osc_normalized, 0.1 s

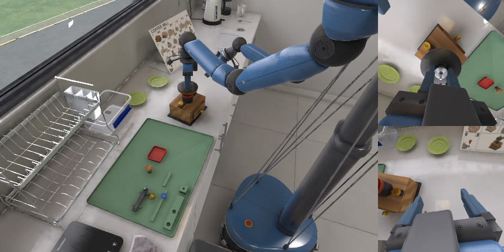R 621 -206 1002, 61 24 -75, 36 -93 0, 94. L 620 21 1044, 0 0 -100, -55 84 0, 30. Base. Camera 91 845 1737, 37 -59 -71, -84 -54 1

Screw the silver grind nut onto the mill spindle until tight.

[0.000, 0.000, 0.000, 0.000, 0.000, 0.000, -1.00, 0.000, 0.000, 0.000, -0.002, -0.002, -0.243, 1.00, 0.000, 0.000, 0.000]
